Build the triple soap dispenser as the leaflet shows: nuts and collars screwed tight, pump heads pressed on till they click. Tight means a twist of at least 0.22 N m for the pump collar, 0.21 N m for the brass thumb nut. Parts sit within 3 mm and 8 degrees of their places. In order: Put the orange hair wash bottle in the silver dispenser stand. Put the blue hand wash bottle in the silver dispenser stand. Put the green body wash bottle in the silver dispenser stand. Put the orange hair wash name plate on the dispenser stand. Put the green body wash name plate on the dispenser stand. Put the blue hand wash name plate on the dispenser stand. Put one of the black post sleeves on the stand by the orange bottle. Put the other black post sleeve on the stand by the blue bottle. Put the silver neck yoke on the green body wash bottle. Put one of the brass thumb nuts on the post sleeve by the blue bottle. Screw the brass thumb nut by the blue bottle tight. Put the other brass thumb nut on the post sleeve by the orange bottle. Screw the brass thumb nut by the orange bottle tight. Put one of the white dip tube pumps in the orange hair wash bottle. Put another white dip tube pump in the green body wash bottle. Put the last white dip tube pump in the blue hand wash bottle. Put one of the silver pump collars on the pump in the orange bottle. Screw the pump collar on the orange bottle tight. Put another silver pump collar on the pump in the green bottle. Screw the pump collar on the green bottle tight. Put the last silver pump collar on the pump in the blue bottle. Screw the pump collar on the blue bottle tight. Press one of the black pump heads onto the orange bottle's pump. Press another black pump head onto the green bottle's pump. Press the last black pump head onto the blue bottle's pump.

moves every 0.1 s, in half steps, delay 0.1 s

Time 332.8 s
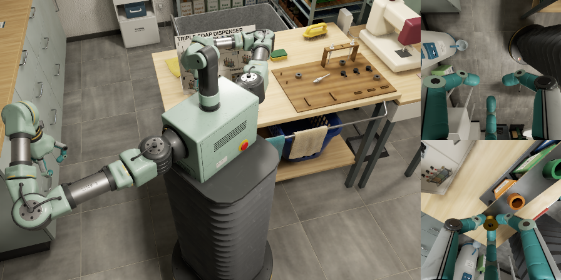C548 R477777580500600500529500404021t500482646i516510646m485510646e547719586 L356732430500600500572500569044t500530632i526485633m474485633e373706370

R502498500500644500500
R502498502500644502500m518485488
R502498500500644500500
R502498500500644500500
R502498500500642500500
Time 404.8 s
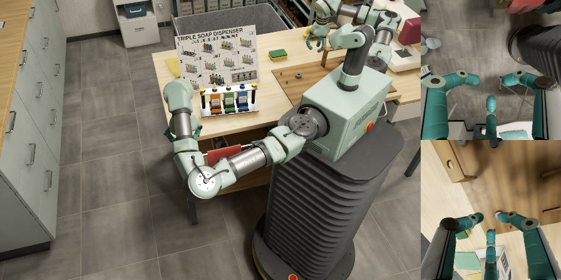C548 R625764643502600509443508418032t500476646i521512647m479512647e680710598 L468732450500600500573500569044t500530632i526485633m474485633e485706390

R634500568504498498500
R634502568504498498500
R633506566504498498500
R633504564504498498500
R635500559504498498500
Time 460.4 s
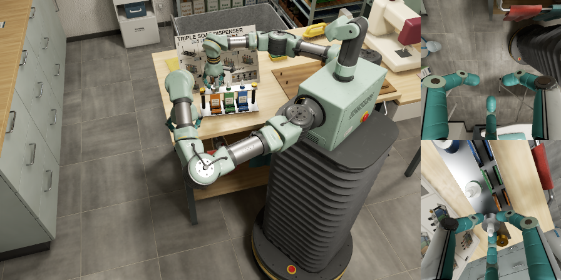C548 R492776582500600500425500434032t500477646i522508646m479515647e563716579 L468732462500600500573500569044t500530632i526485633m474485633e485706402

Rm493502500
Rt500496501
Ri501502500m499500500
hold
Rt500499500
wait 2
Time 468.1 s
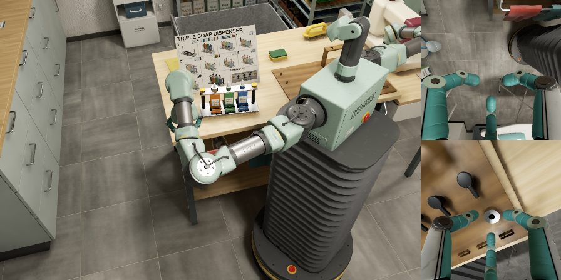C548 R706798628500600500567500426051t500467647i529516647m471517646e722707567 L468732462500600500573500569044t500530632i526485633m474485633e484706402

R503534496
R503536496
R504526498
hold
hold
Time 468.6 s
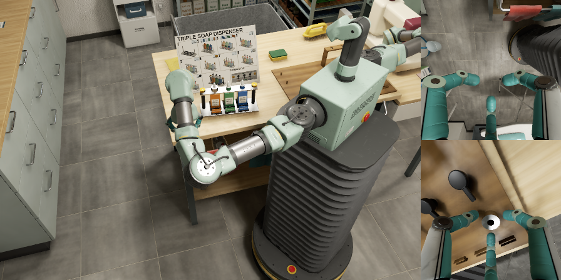C548 R706804628500600500567500426051t500467647i529516647m471517646e721709569 L468732462500600500573500569044t500530632i526485633m474485633e484706402

hold
hold
Rt500504500i496498500m503498500
Rt500512500i490494500m510494500
Rt500512500i490494500m510494500
R502498498t500511500i490494500m510494500
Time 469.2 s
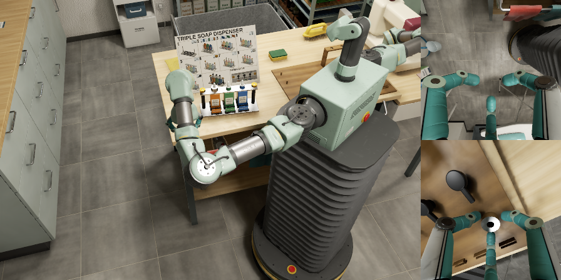C548 R706805628500600500567500426038t500474647i524513647m476514647e721709569 L468732462500600500573500569044t500530632i526485633m474485633e484706402

R502500498t500503499i495498499m504497499
R502498498t500510496i487493494m512493494
R502482498t500516491i479488487m520488487
R498464498t500519490i477487485m523487486
R485456494500494500500i478487486e508490483
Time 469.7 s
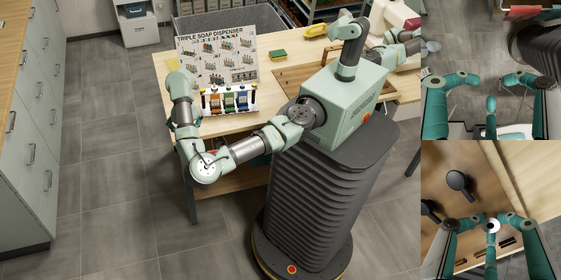C548 R707804628500600500567500426027t500479646i518511646m482511646e721709569 L468732462500600500573500569044t500530632i526485633m474485633e484706402

R466458488500486500500m521487488
R435464480500474500500i479487487
R402466474500462500500
R377466467500452500500
R362466465500446500500e487494526
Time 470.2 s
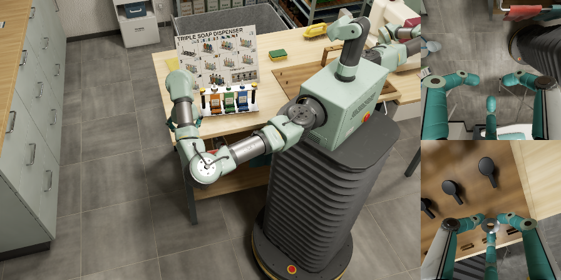C548 R696796625500600500577500436026t500479646i518511646m482511646e721706567 L468732462500600500573500569044t500530632i526485633m474485633e484706402

R358464464500442500500e484500532
R358464466500442502500
R361464467500442502500
R363464469500442502500
R361466467500442500500
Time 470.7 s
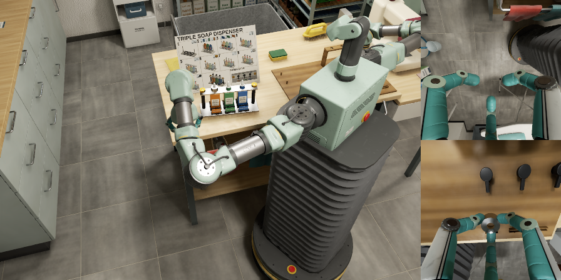C548 R668790619500600500596500470026t500479646i518511646m482511646e718706574 L468732462500600500573500569044t500530632i526485633m474485633e485706402

R358470466500442500500i480486487m520486488
R356470464500442500500
R358470466500442500500
R358468466500442502500
R358466466500442502500
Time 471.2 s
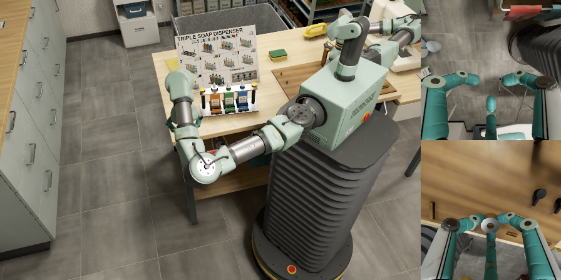C548 R640784613500600500600500510026t500479646i518510646m482511645e707710589 L468732462500600500573500569044t500530632i526485633m474485633e485706402

R358468464500442502500
R356468464500442500500
R356468462500442500500e356524587
R352466464500442500500e345514580
R355466466500442500500e339504569
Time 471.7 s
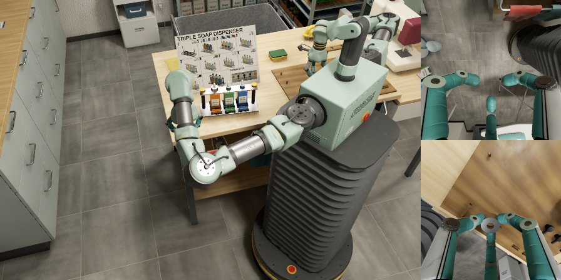C548 R612778606500600500588500547026t500479646i518510646m482511645e685717607 L468732462500600500573500569044t500530632i526485633m474485633e485706402

R357464468500442500500i480485488e338496557
R361464467500442500500e340486545
R364464465500442502500e345480532
R364464465500442502500e348476522
R363462467500442502500e344476510
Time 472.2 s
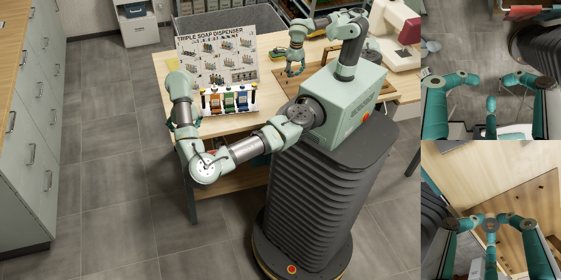C548 R583772600500600500563500578026t500479646i518510646m482511645e654716618 L468732462500600500573500569044t500530632i526485633m474485633e485706402

R361462469500442500500
R361462471500442500500
R358464474500442502500
R355464472500442502500
R357466468500442502500
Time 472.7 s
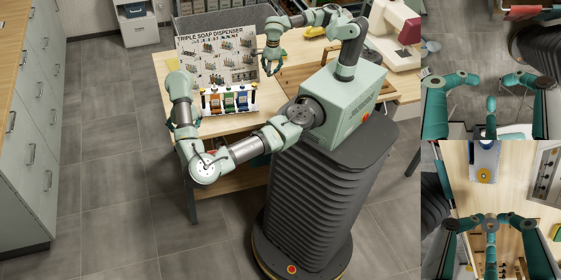C548 R555765594500600500528500596026t500479646i518510646m482511645e625710618 L468732462500600500573500569044t500530632i526485633m474485633e485706402

R360468463500442502500
R360474463500442502500t500519491i481484487m519485488
R358478464500442502500
R358484466502442502500
R365492469500444502500
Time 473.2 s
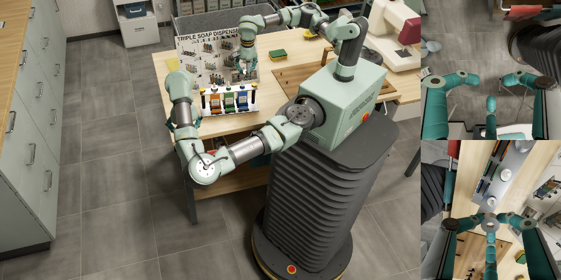C548 R527760588500600499489501599026t500478646i518510646m482510645e597703609 L468732462500600500573500569044t500530632i526485633m474485633e485706402

R394510475500456502500
R427526483500468502500e431526448
R464528490e460526471
Re478518485
hold
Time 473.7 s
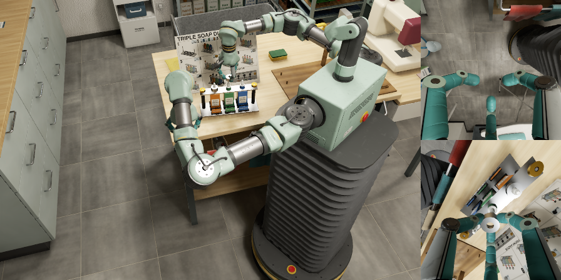C548 R509763584500600499464501593026t500478646i518509646m482510645e579703597 L468732462500600500573500569044t500530632i526485633m474485633e485706402

hold
R502498498
hold
R502500500
R500510500m518485489
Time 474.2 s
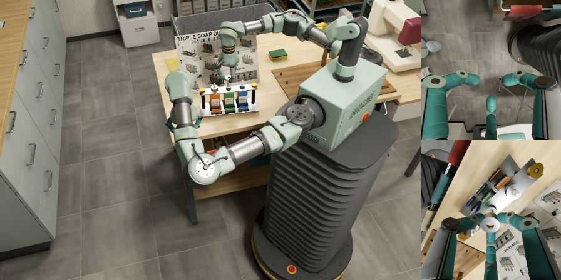C548 R508764584500600500464500593026t500478646i518509646m482510645e579703597 L468732462500600500573500569044t500530632i526485633m474485633e485706402

R500524502
R498532500
R498532500
R500528500
R502522500502500500500
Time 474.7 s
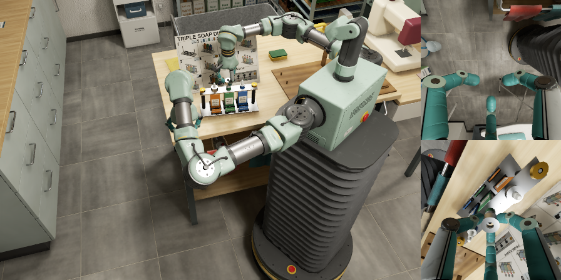C548 R508769584500600500464500593026t500478646i518509646m482510645e578706596 L468732462500600500573500569044t500530632i526485633m474485633e485706402

R502514502
hold
hold
R504498499
hold
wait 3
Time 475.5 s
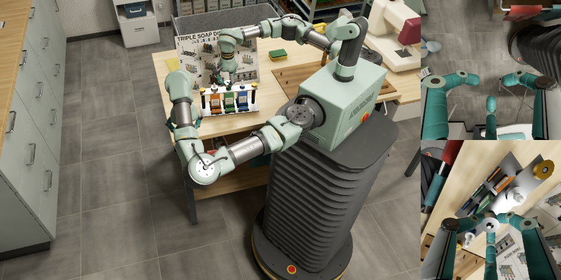C548 R507772584500600501464500593026t500478646i518509646m482510645e577708596 L468732462500600500573500569044t500530632i526485633m474485633e485706402

R506496501
R508496501
hold
Rt500520490i482485488m517485489
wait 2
R502500498
R502504498
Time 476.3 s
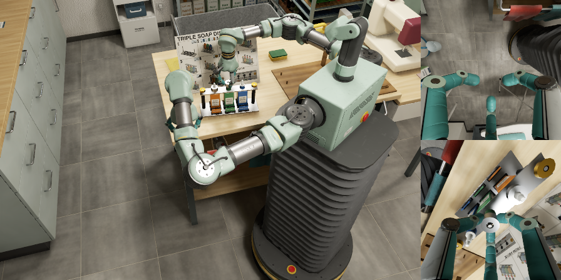C548 R508771584500600501464500593026t500478646i518509646m482510645e578708596 L468732462500600500573500569044t500530632i526485633m474485633e485706402

R502508498
R502510498
R504508498
hold
R504500499
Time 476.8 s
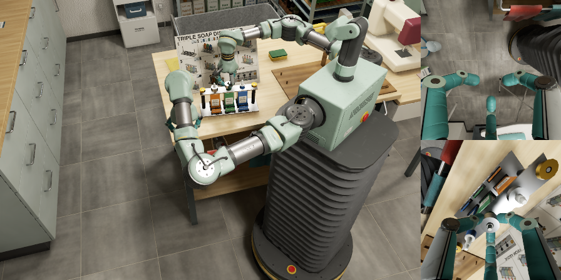C548 R508773584500600501464500593026t500478646i518509646m482510645e577709596 L468732462500600500573500569044t500530632i526485633m474485633e485706402

hold
hold
R502502500
R502504500500506500500
R502504500500528500500
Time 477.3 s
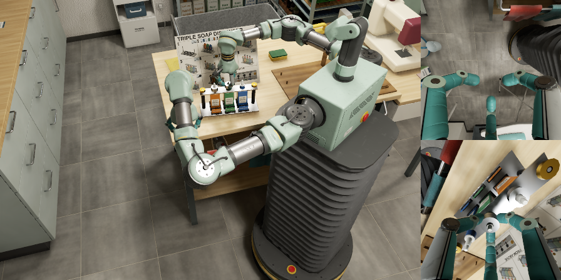C548 R508774584500600501464500593026t500478646i518509646m482510645e578709596 L468732462500600500573500569044t500530632i526485633m474485633e485706402

R504502499500556500500
R504502499498590502500e498526498
R504502501498616502500i482484488m516485490
R504504501500634502500
R506504501500642500500
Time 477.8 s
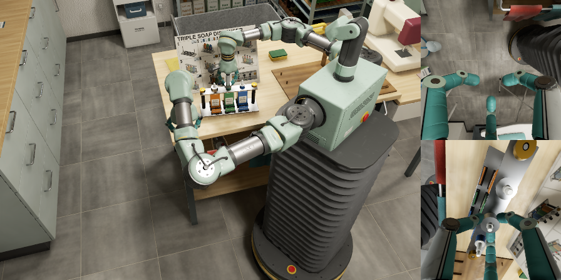C548 R508774584500600500512500599026t500478646i519509646m482510645e578712596 L468732462500600500573500569044t500530632i526485633m474485633e485706402

R506502499500644500500
R506500499500644500500e495532495
R504498498500644502500
R504498498500644502500
R504498498500644502500
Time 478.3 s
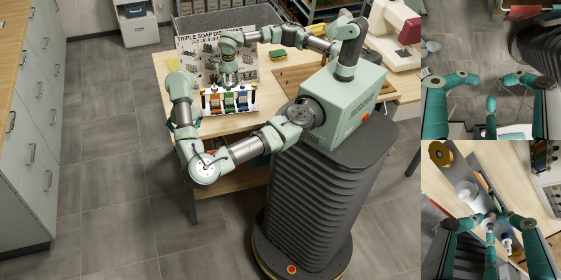C548 R508774584500600500588500547026t500478646i519509646m482510646e578717596 L468732462500600500573500569044t500530632i526485633m474485633e485706402

R502498498500644500500
R502498498500644500500
R504498498500644500500
R504498498500644500500e497510494
R504496498500644500500e493498495
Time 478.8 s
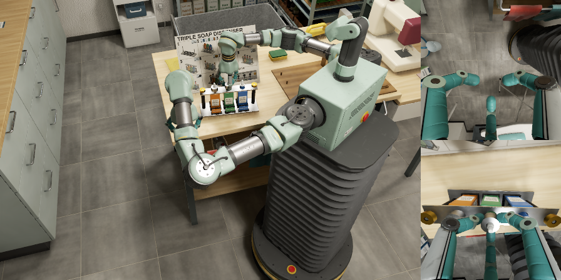C548 R508775584500600500589501454026t500478646i519509646m482510645e578722596 L468732462500600500573500569044t500530632i526485633m474485633e485706402

R504496498500644500500
R504496499500644500500e498496496
R504496499498642502500
R504496499498642502500t500521489i482486489m515484490e498500498
R502496498498644500500e495498495
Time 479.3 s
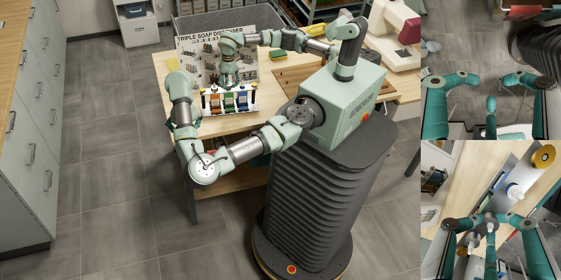C548 R508775584500600501512501401026t500478646i519509646m482510645e578722596 L468732462500600500573500569044t500530632i526485633m474485633e485706402

R502498498500644500500
R502498498500644500500e491496493
R502498498500644500500
R502498500500644500500e495498495
R502498500498644502500
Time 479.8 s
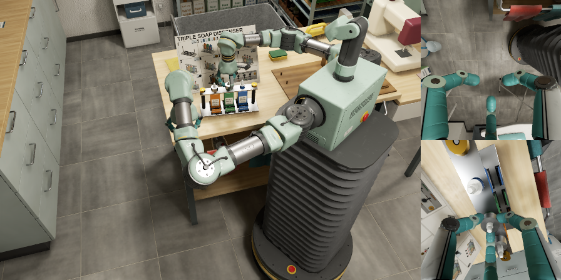C548 R508775583500600501419501441026t500478646i519509646m482510646e577722595 L468732462500600500573500569044t500530632i526485633m474485633e485706402

R502496500498644502500
R502498500498642502500
R502496500500628500500
R502498500500610500500e488534481
R502496500500574500500
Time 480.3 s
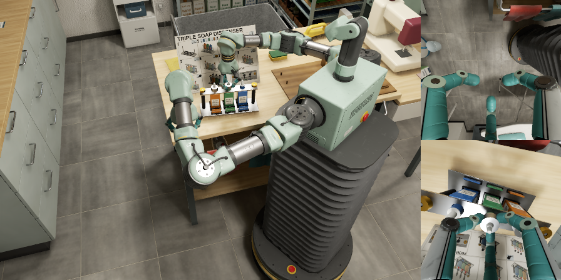C548 R508775584500600500402500521026t500478646i518509646m482510646e577725595 L468732462500600500573500569044t500530632i526485633m474485633e485706402

hold
hold
hold
hold
hold
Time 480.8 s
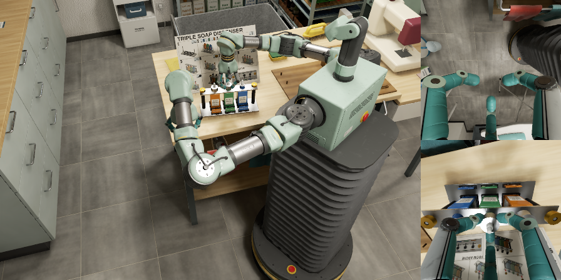C548 R508775584500600500410500544026t500478646i518509646m481510646e577729593 L468732462500600500573500569044t500530632i526485633m474485633e485706402

Rt500516492i487489492m512489493
R504498498500496502500t500506498i496496498m504496498
R504496498500472500500t500499500i501500500m499500500
R504498498500444500500t500498500i502501500m498501500
R504498498500410500500t500497500i503501500m498501500
R506498499500386500500t500496500i504501500m497502500
R506498499500370500500t500494500i505503500m496504500
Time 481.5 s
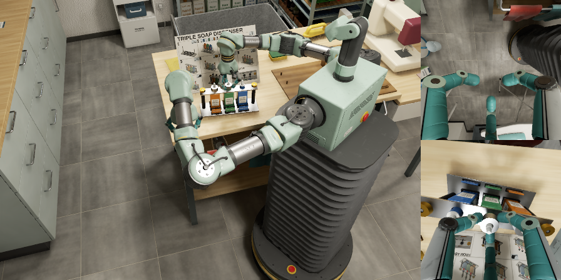C548 R507775583500600500401500514033t500475646i521511646m478511646e577727594 L468732462500600500573500569044t500530632i526485633m474485633e485706402

R506498501500362500500t500496500i504504500
R506498501500358500500t500498500
R504498501500358500500
R504496501500358500500
R504496499500358500500
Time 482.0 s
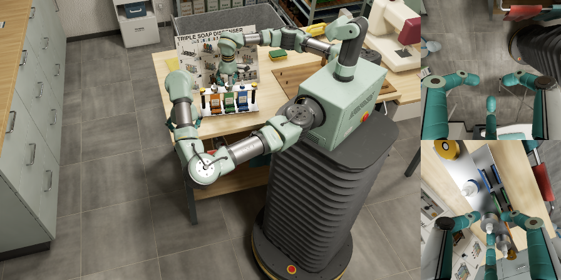C548 R508775584500600500430500429043t500470646i525515646m475515646e578721596 L468732462500600500573500569044t500530632i526485633m474485633e485706402

R504496501500358500500
R504498499500358500500i501500500m499500500
R504496499500358500500
R504496498500358500500
R504494499500358500500
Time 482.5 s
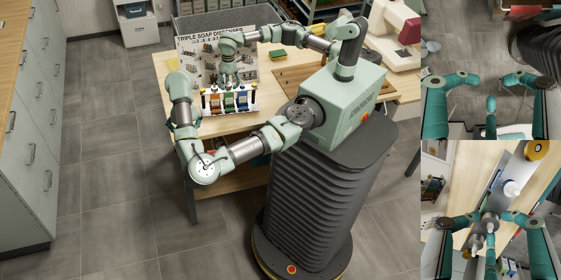C548 R508775584500600500519500402044t500470646i526515646m474515646e578715596 L468732462500600500573500569044t500530632i526485633m474485633e485706402

R504496499500358500500
R504496499500358500500
R504496501500358500500
R504496501500358500500
R502494500500358500500
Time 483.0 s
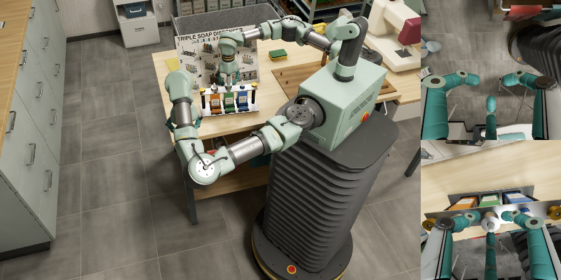C548 R508775584500600500591500459044t500470646i526515646m474515646e578710596 L468732462500600500573500569044t500530632i526485633m474485633e485706402

R502496500500358500500
R502496500500358500500
R502496502500358500500e497490494
R504498499500358500500
R504496501500358500500
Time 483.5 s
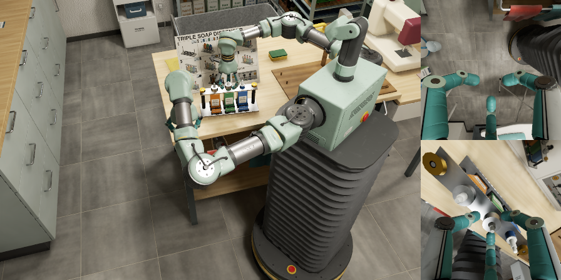C548 R508774584500600500586500551044t500470646i526515646m474515646e577706596 L468732462500600500573500569044t500530632i526485633m474485633e485706402

R504496499500360500500
R504496499500374500500
R504498499500392500500
R504498499500426500500
hold
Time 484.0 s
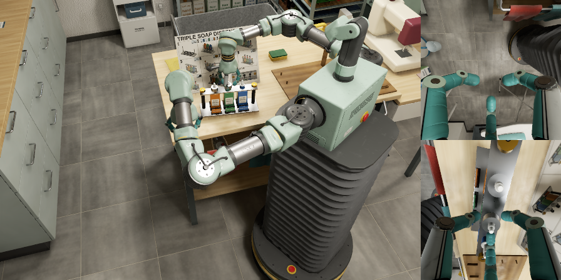C548 R508774584500600500518500598044t500470646i526515646m474515646e577703595 L468732462500600500573500569044t500530632i526485633m474485633e485706402

hold
hold
hold
hold
Rt500504500i497499500m503499500
R504498499t500512500i491495500m510495500
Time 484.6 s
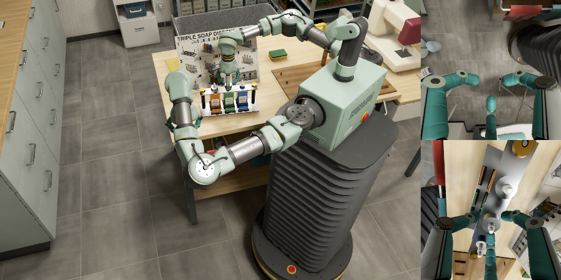C548 R508774584500600500506500600044t500470646i526515646m474515646e577702595 L468732462500600500573500569044t500530632i526485633m474485633e485706402

hold
R506500501498506502500t500501500i498499500m502499500
R506500501498530502500t500506497i491495496m509495496
R504500501500560500500t500514493i482490490m518489490
R504498499500594500500t500519491i477487487m523487487
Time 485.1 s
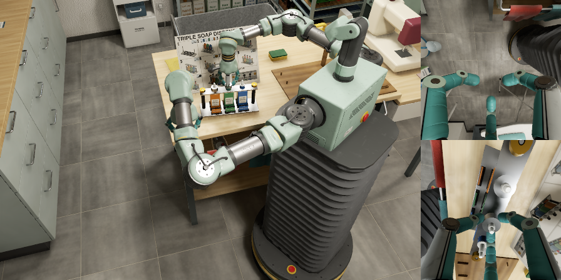C548 R508775584500600500514500599028t500478646i520511646m481511646e577703596 L468732462500600500573500569044t500530632i526485633m474485633e485706402

R504498498500620500500i478489488m522487487
R504498498500636500500i478490488e500522500
R504498499500644500500t500514493i481492490m518488489
R504498499500648500500t500511494i483494492m515489491
R502498500500650500500t500513494i481493491m517487490
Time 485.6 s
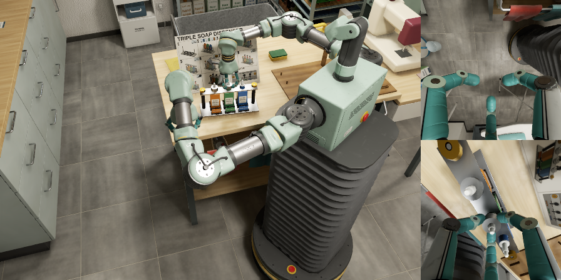C548 R508775584500600500587500549026t500480645i519509645m482511646e578706596 L468732462500600500573500569044t500530632i526485633m474485633e485706402

R502498500500650500500t500515493i479491489m520486488
R504498499500650500500t500517492i478491488m521486487
R504498499500650502500
R504498499500650502500
R504498499500648502500e498530498
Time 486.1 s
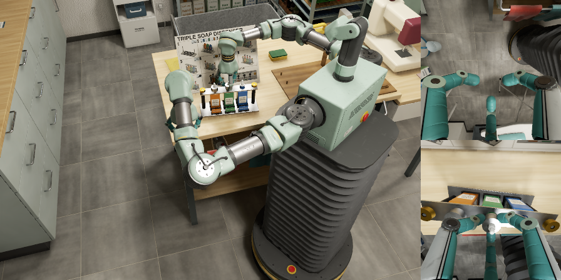C548 R508775584500600500592500461026t500480645i519510645m481511646e578709596 L468732462500600500573500569044t500530632i526485633m474485633e485706402

R504498498500648500500
R504498498498648500500
R504498498498650500500
R504498498498650500500
R504498498500650500500
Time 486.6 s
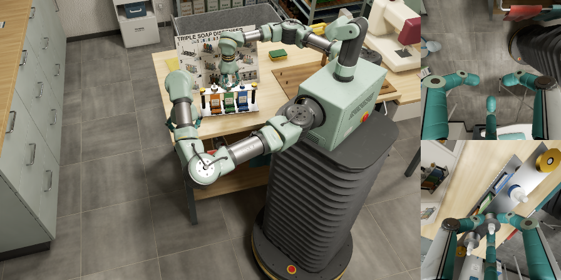C548 R508775584500600500517500401026t500480645i519509645m481511646e578714597 L468732462500600500573500569044t500530632i526485633m474485633e485706402

R504498498500648500500
R504496498500648500500
R504496498500648500500t500516492i478492488m521485487e495534491
R502496498500650500500
R502496498500650500500
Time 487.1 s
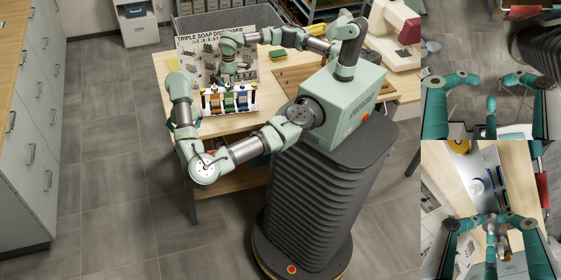C548 R508775584500600500426500433026t500480645i519510645m481511646e578719596 L468732462500600500573500569044t500530632i526485633m474485633e485706402

R502496500500648500500
R502496500500634500500
R502496500500614502500
R504496499500578502500
hold
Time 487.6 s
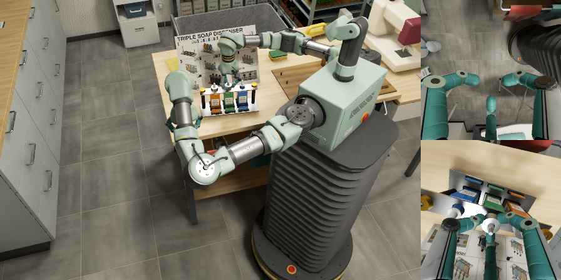C548 R508775584500600500401500517026t500480645i518510645m481510646e578725595 L468732462500600500573500569044t500530632i526485633m474485633e485706402

hold
hold
hold
hold
R504496501t500512494i483494492m517489490
R504496501500494500500t500504499i494498498m506496498
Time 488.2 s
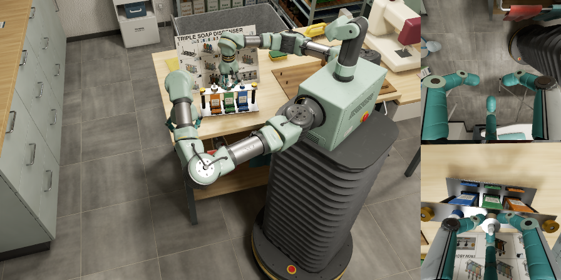C548 R508775584500600500404500529026t500480645i518510645m481510646e578726595 L468732462500600500573500569044t500530632i526485633m474485633e485706402

R504496501500472500500t500499500i501500500m499500500
R504496501500442500500t500498500i502501500m498501500
R504496499500408500500t500497500i503501500m498501500
R504496499500380500500t500496500i503502500m497502500
R504498499500364500500t500494500i505503500m496503500
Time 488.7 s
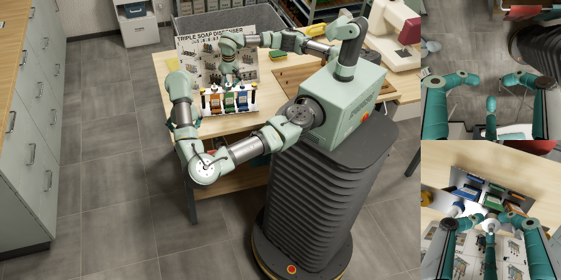C548 R508775584500600500400500497032t500476646i521511645m478511646e578724595 L468732462500600500573500569044t500530632i526485633m474485633e485706402

R504498499500358500500i504503501
R502498500500356500500m498502500
R502498500500354500500t500498501e494480497
R502496500500354500500
R504498499500354500500i501501500
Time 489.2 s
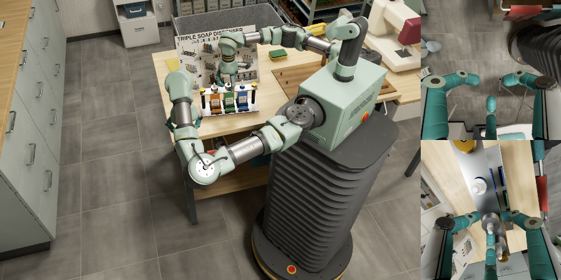C548 R508775584500600500445500416043t500470646i525514646m474514646e578719596 L468732462500600500573500569044t500530632i526485633m474485633e485706402

R504498499500354500500
R504496499500354500500
R504498499500354500500
R502496500500354500500
R504498498500354500500
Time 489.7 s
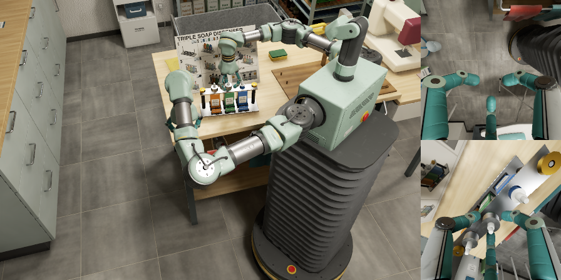C548 R508775584500600500540500408044t500470647i526515646m474514646e578714597 L468732462500600500573500569044t500530632i526485633m474485633e485706402

R502496498500354502500
R504496499500354502500
R504496499500354500500
R504496501500354500500
R504498499500354500500e493488493
